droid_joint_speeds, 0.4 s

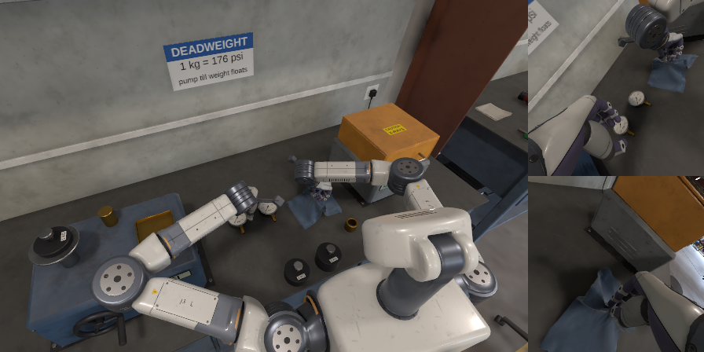R joints 92 13 -102 80 71 -105 138, 596 -92 956, -1 5 -100, 30 -95 -5, 0, tips 13 41 124, 21 51 125, 3 51 125, -12 47 122, -27 49 109. L joints 124 65 -112 130 78 -63 52, 472 206 1093, 0 -1 -100, -96 29 0, 30, tips 15 -24 124, 21 -70 125, 4 -69 125, -12 -70 122, -28 -72 109. Torso joints 707. Base. Camera -92 311 1854, 68 -18 -72, -24 -97 1

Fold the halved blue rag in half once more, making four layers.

[0.23, -0.05, 0.00, 0.06, 0.30, -0.03, 0.05, 1.00, 0.000, 0.000, 0.000, 0.000, 0.000, 0.000, 0.000, 0.000, 0.000, 0.000, 0.000, 0.000, 0.000, 0.000, 0.000, 0.00, 0.00, 0.00, 0.00, -0.01, 0.00, 0.00, 0.69, 0.000, 0.000, 0.000, 0.000, 0.000, 0.000, 0.000, 0.000, 0.000, 0.000, 0.000, 0.000, 0.000, 0.000, 0.000, 0.002, 0.000, 0.000, 0.000]
